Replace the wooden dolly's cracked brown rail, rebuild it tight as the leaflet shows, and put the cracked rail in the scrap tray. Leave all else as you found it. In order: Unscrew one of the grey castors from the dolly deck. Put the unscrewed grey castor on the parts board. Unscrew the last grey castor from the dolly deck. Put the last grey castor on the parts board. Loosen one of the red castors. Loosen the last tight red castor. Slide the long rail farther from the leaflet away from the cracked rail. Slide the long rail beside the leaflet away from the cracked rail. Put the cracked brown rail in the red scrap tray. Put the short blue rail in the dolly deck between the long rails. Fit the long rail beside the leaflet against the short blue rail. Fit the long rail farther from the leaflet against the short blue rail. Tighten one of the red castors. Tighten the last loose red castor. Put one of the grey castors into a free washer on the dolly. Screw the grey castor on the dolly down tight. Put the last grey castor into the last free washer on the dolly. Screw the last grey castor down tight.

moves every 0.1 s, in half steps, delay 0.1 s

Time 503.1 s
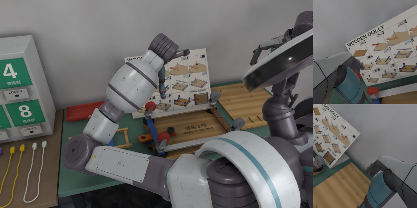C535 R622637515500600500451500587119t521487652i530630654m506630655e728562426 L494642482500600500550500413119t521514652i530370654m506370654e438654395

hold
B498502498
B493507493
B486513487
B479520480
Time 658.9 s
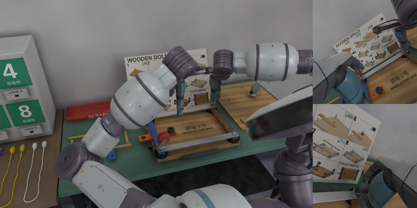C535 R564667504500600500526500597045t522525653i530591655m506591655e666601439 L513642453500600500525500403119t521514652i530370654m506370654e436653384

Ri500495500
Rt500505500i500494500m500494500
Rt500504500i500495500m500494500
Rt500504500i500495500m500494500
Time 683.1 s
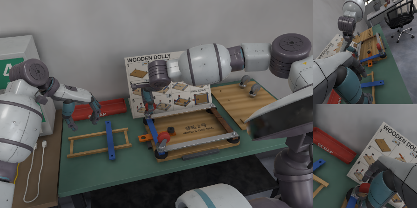C535 R486668484500600500475500597046t521525653i530591655m506591654e607592444 L431642424500600500418500443050t521477653i530407655m506407654e401643317

hold
hold
Rt500502500i500498500m500499500
Rt500505500i500495500m500495500
Ri500495500
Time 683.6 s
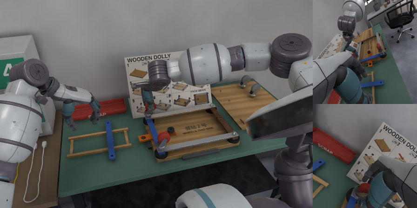C535 R486668484500600500475500597044t521526653i530590655m506591654e607592444 L431642424500600500418500443050t521477653i530407655m506407654e401643317

Rt500504500i500495500m500495500
Rt500503500i500495500m500495500
Rt500503500i500495500m500495500
Rt500503500i500495500m500495500
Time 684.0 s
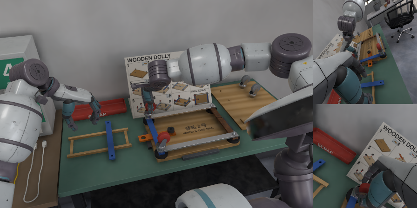C535 R486668484500600500475500597031t522531653i530583655m506583654e607592444 L431642424500600500418500443050t521477653i530407655m506407654e401643317

Rt500504500i500494500m500495500
Rt500504500i500494500m500495500
Rt500504500i500494500m500495500
Rt500504499i500496499m500499499
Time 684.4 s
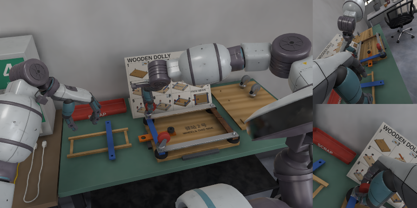C535 R486668484500600500475500597024t522534653i530578655m506578655e607592444 L431642424500600500418500443050t521477653i530407655m506407654e401643317

Rt501515496i499490496m500496498
Rt502525492i499484493m500493496
Rt502527491i499482493m500492496
Ri500481494m500491497
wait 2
Rt503526491
hold
R500500500500498500500
R500500500500484500500
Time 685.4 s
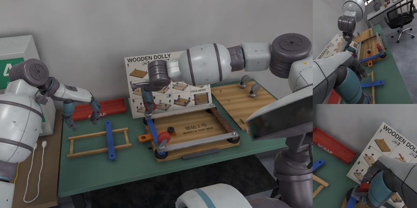C535 R486668484500600500475500597021t522536653i530577655m505578654e607592444 L431642424500600500418500443050t521477653i530407655m506407654e401643317

R499500502500470500500e526502504
R499500502500462500500
R499500502498460499500
R501500504498460499500
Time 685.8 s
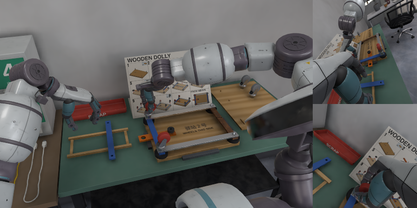C535 R486668484500600501456499590019t523536653i531575654m505576654e612593445 L431642424500600500418500443050t521477653i530407655m506407654e401642316

R501500504497458501500
R501500504499458502500t499527492e529520507
R501500504499460502500
R499500504500460500500
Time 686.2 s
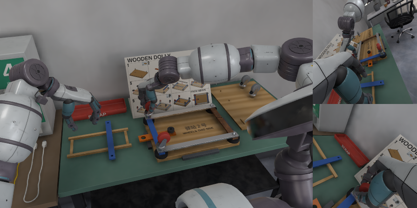C535 R486668484500600501432499573019t524536653i531575654m505575653e618597446 L431642424500600500418500443050t521477653i530407655m506407654e402642316

R499500504498458499500
R499500504498458499500t498526491
R501500504497460501500e511528505
R501500504499460502500
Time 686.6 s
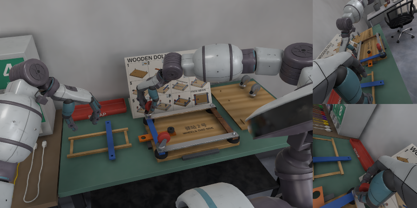C535 R486668484500600500414500551019t523536653i531576655m505576654e620603448 L431642424500600500418500443050t521477653i530407655m506407654e402642316

R499500504500460500500
R499500504500460500500
R499500504498460499500
R499500504498460499500
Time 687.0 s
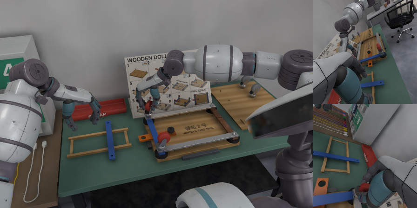C535 R485668484500600500403500525019t523536653i531576655m505576654e620611449 L431642424500600500418500443050t521477653i530407655m506407654e402641316

R499500504500458500500
R499500504500458500500
R498500506500460500500e470526501
R498500506498460499500
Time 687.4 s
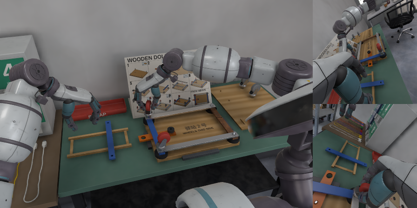C535 R485668484499600500400499496019t523536653i531576655m505576654e616618449 L431642424500600500418500443050t521477653i530407655m506407654e402642316

R499500504501462498500
R499500504501476498500
hold
hold
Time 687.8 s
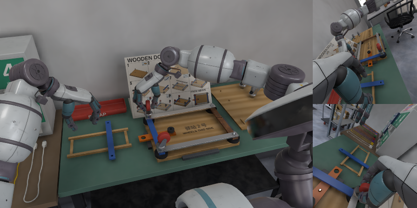C535 R485668484500600500403500475019t523536653i531576655m505576654e611621449 L431642424500600500417500443050t521477653i530407655m506407654e401642316

Rt498520494i499487496m501495498
Rt499507498i500496498m500498499
Rt500499500i500501500m500501500
R501502504500500500500
Rt500499500i500501500m500501500
Rm500501500
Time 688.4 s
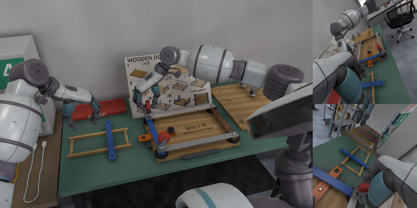C535 R485668484499600500403499475023t523534653i531578655m505578654e611621449 L431642424500600500418500443050t521477653i530407655m506407654e402642316

Rt499498500i500502500m500503500
Rt499494500i499508500m500507500
R499500502t498490499i499513499m500510500
Rt499490500i498517499m500511500
Rt499490500i499512500m500511500
